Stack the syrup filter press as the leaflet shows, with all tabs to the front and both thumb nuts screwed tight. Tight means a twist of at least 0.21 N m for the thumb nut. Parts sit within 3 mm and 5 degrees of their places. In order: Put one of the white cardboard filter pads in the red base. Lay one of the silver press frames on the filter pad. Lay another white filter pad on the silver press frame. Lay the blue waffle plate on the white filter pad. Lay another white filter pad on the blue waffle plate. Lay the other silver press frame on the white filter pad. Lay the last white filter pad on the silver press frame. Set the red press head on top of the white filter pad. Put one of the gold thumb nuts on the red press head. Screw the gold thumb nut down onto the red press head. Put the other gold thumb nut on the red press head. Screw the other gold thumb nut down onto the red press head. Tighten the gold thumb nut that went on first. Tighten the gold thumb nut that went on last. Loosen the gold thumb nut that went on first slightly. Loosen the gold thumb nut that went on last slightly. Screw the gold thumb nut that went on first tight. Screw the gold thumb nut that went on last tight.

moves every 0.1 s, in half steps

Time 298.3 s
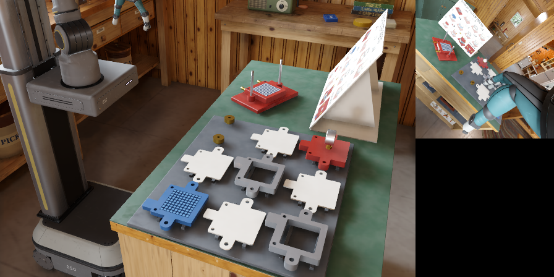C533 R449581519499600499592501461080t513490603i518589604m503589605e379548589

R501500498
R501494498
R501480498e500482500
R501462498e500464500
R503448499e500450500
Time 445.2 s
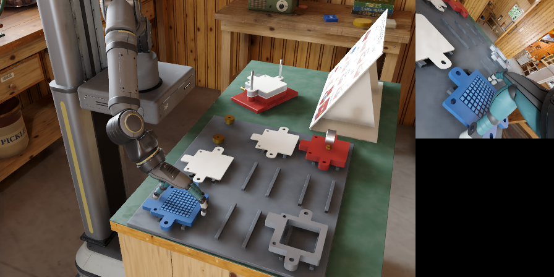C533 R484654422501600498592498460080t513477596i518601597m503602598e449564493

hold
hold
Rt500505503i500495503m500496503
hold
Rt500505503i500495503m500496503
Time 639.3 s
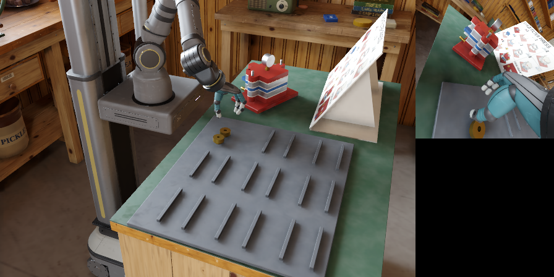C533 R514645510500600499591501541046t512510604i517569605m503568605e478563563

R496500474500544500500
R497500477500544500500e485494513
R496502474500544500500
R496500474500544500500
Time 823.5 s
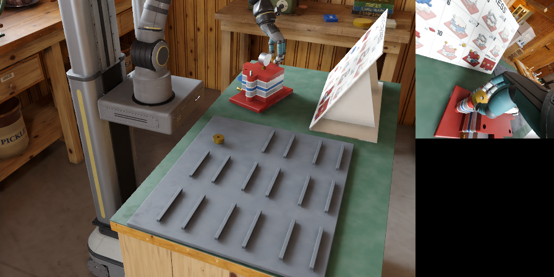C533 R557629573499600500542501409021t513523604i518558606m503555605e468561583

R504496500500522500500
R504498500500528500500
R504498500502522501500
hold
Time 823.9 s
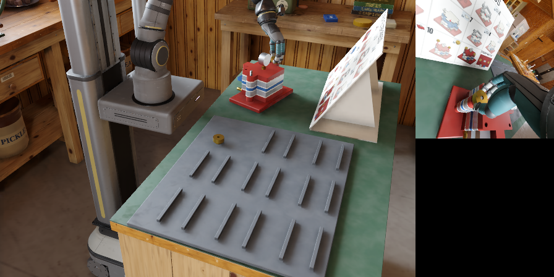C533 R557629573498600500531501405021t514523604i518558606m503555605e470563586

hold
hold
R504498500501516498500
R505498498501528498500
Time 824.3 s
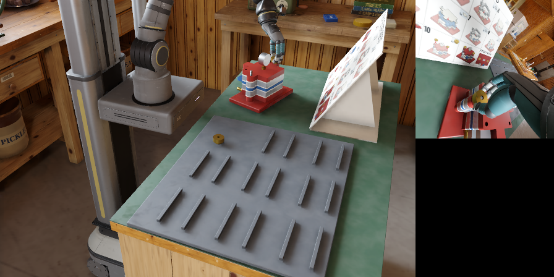C533 R557629573498600501528501404021t514523604i518558606m503555605e471563587

R505498498501528498500
R505498498500516500500
hold
Rt505528488i499478492
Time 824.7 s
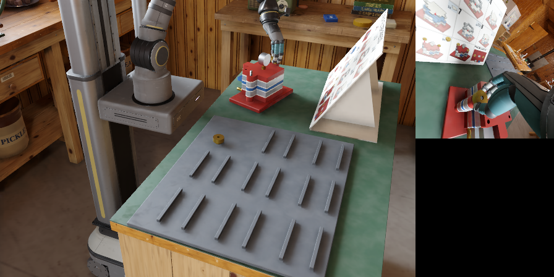C533 R557629573499600501516501401021t514523604i518558606m503555605e474565589

hold
Rt504522492i498483494m501496498
Rt502508498i498494498m500499499
Rt501500500i499501500m500501500
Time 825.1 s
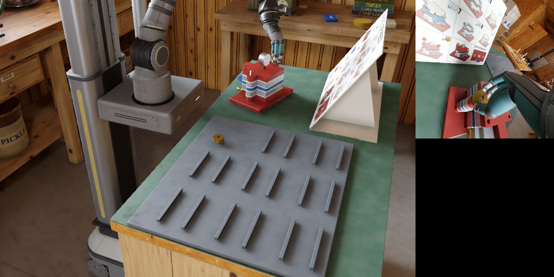C533 R557629573498600501516501401022t513522604i518558606m502555605e474565589

Rt501499500i500501500m500501500
Rt501499500i500502500m500502500
Rt501498500i500502500m500502500
Rt501495500i500505500m500505500
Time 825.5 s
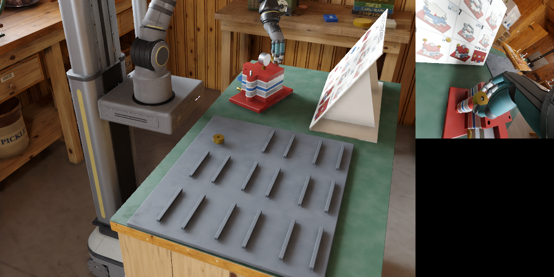C533 R557629573499600501516501401028t513519604i518561606m502558605e474565589

Rt501490500i500508500m501510500
Rt500493500i500505500
Rm501505500
hold
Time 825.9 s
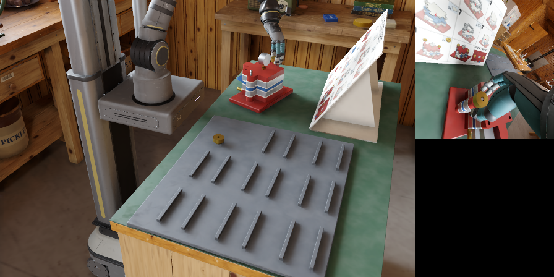C533 R557629573499600501516501401042t513512604i518567606m503567605e474565589

Rt500501500
hold
hold
hold
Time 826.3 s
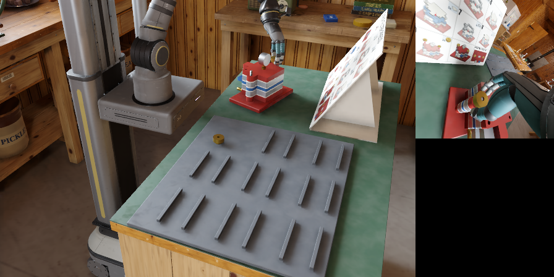C533 R557629573499600501516501401042t513513604i518567606m503567605e474565589

hold
R499500497
hold
hold
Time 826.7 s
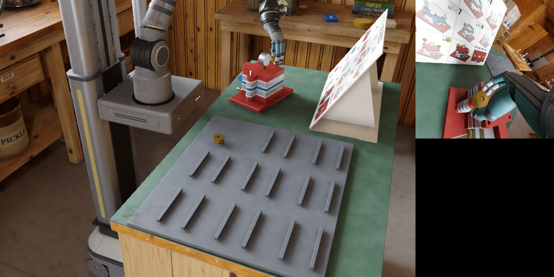C533 R557629573499600501516501401041t513513604i518567606m503567605e474565589

hold
hold
hold
hold
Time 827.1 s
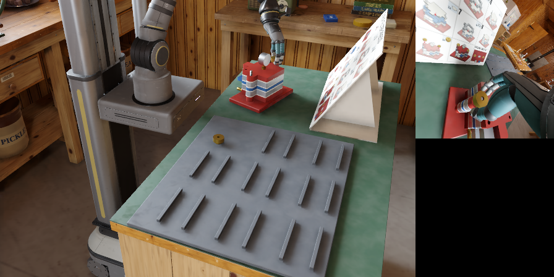C533 R557629573499600501516501401041t513513604i518567606m503567605e474565589

hold
hold
hold
hold
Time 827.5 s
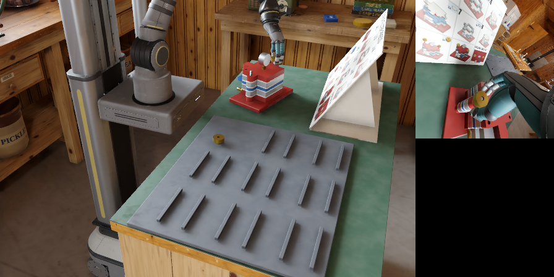C533 R557629573499600501516501401041t513513604i518567606m503567605e474565589

hold
hold
hold
hold
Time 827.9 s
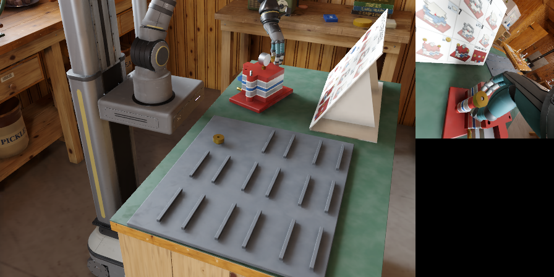C533 R557629573499600501516501401041t513513604i518567606m503567605e474565589

hold
hold
hold
hold
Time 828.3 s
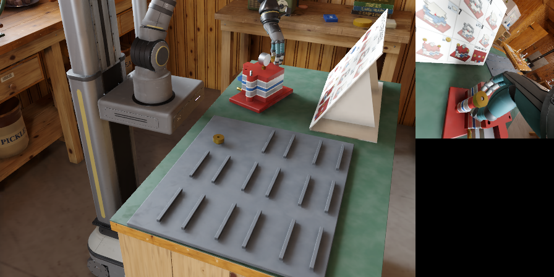C533 R557629573499600501516501401041t513513604i518567606m503567605e474565589

hold
hold
hold
hold
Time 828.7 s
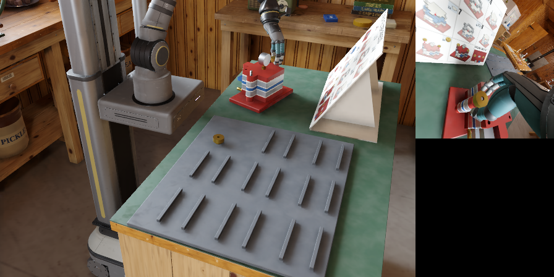C533 R557629573499600501516501401041t513513604i518567606m503567605e474565589

hold
R501500498500490500500
R501500498500476500500
R499500497500458500500
R499500497500442500500
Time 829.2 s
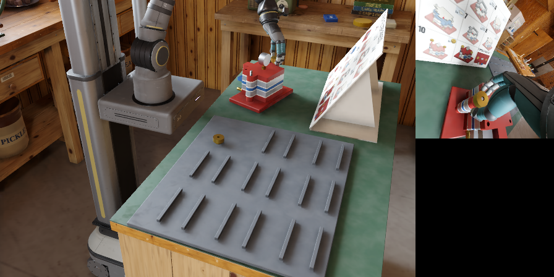C533 R557629573498600500527501404041t513513604i518567606m503567605e471563587

R499498497500428500500
R499498497500416500500
R499498497502410501500
R499498497502408501500
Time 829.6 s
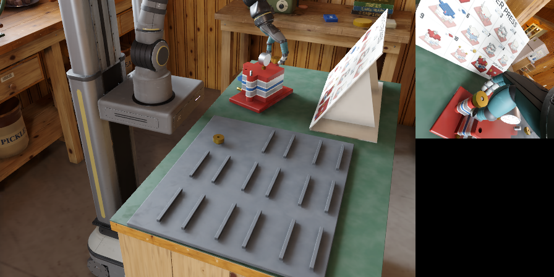C533 R557629573498600499567501426041t513513604i518567606m503567605e464559575

R498498499503408499500
R498498499501408498500
R499498497501408498500
R502500496500408500500e487502451
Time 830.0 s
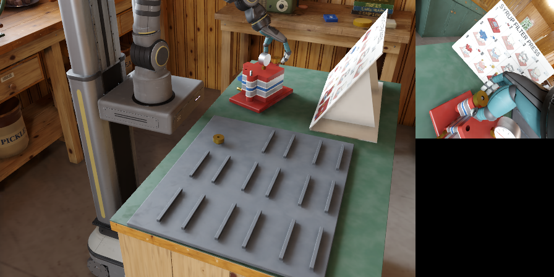C533 R557629574498600499596501472041t513513604i518567606m503567605e457558565

R502498495500408500500
R502498496500406500500
R502498496501406498500e522526394
R501500498500406500500
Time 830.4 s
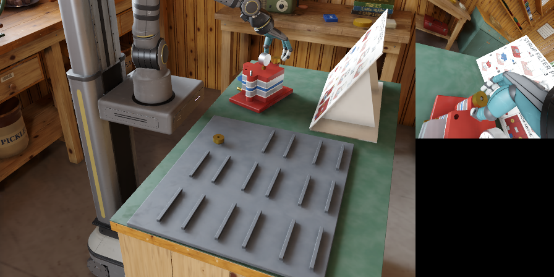C533 R557628574499600498596501526041t513513604i518567606m503567605e458559553

R499504497500406500500
R499504497500406500500
R499502497500408500500
R502502496500408500500
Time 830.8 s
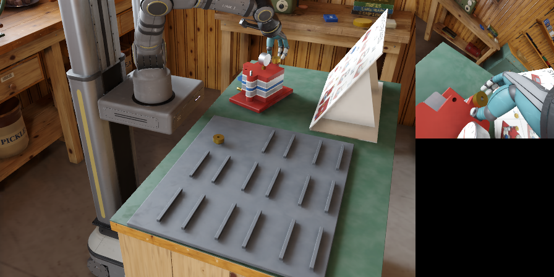C533 R556629574500600498573501569041t513513604i518567606m503567605e466570532

R502502496500408500500
R501500498500408500500
R501500498500408500500
R501500498500408500500
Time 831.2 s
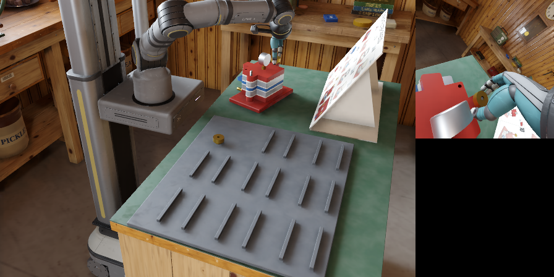C533 R556629574501600499519501598041t513513604i518567606m503567605e480583524

R501500498499416502500
R500500500499424502500
R497498501499442502500
R497498501500456500500
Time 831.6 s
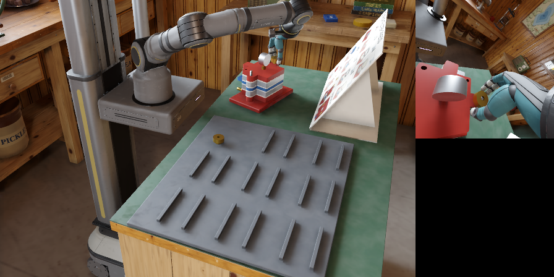C533 R556629573501600500473501596041t513513604i518567606m503567605e492591527

R498498499500476500500
R501498498500488500500
hold
hold
